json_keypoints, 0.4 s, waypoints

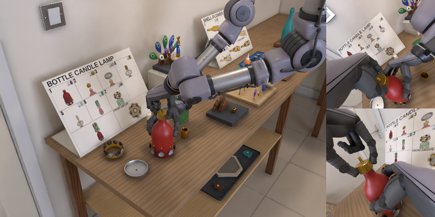R 382 43 90, 23 83 -51, 97 -26 1, 73, tips 15 5 125, 25 93 127, 5 94 125, -15 91 122, -37 90 109. L 383 46 175, -1 -1 -100, -68 73 0, 31, tips 14 -24 125, 22 -69 126, 5 -70 125, -11 -40 66, -27 -38 59. Base. Camera 456 899 742, -7 -84 -54, -100 9 -1
{"right": {"points": [354.6, -56.9, 150.9, 336.6, 55.1, 90.0, 426.9, 30.9, 90.5], "thumb": [15.1, 5.0, 124.9], "index": [24.7, 93.4, 126.5], "middle": [5.0, 93.6, 125.3], "ring": [-14.7, 90.6, 121.9], "little": [-37.0, 89.7, 108.8]}, "left": {"points": [383.9, 46.8, 295.1, 365.9, 64.3, 175.1, 400.5, 27.3, 175.2], "thumb": [14.4, -23.7, 124.5], "index": [22.4, -68.9, 125.6], "middle": [5.0, -70.0, 125.5], "ring": [-11.3, -40.4, 65.8], "little": [-27.1, -38.0, 59.1]}, "base": [0.0, 0.0, 0.000]}

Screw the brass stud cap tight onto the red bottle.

{"right": {"points": [354.5, -57.0, 150.5, 343.5, 53.1, 89.9, 419.2, 32.9, 90.0], "thumb": [16.9, 33.9, 122.0], "index": [25.7, 80.3, 127.6], "middle": [5.0, 81.8, 124.6], "ring": [-15.7, 86.0, 121.9], "little": [-37.4, 89.6, 109.1]}, "left": {"points": [383.9, 46.3, 294.5, 383.2, 63.1, 174.6, 384.6, 29.9, 174.5], "thumb": [16.9, -42.8, 119.1], "index": [21.4, -60.1, 122.6], "middle": [5.0, -61.4, 122.0], "ring": [-11.4, -40.4, 60.6], "little": [-27.2, -38.0, 55.2]}, "base": [-0.1, -0.1, 0.000]}
